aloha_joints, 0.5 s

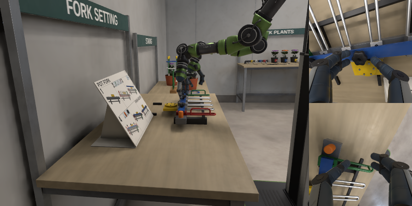R joints 0 5 91 14 -69 152, 526 -204 131, -16 -8 -98, -88 -44 17, 46, tips 0 -32 145, 12 31 147, -12 31 147. L joints -20 27 57 -29 -86 -85, 601 65 116, -5 -18 -98, 29 94 -18, 45, tips 0 32 146, 12 -31 146, -12 -31 147. Torso joints 836. Base. Camera 533 1370 396, 17 -95 -24, -99 -17 -4
[-0.344, 0.471, 1.003, -0.514, -1.504, -1.483, 0.36, 0.000, 0.032, 0.146, 0.012, -0.031, 0.146, -0.012, -0.031, 0.147, -0.009, 0.089, 1.583, 0.237, -1.199, 2.657, 0.36, 0.000, -0.032, 0.145, 0.012, 0.031, 0.147, -0.012, 0.031, 0.147, 0.836, 0.000, 0.000, 0.000]

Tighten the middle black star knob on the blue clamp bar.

[-0.307, 0.577, 0.827, -0.116, -1.909, -0.236, 0.36, 0.000, 0.032, 0.146, 0.012, -0.030, 0.146, -0.012, -0.031, 0.147, -0.009, 0.088, 1.584, 0.237, -1.199, 2.657, 0.36, 0.000, -0.032, 0.146, 0.012, 0.031, 0.147, -0.012, 0.030, 0.147, 0.836, 0.000, 0.000, 0.000]
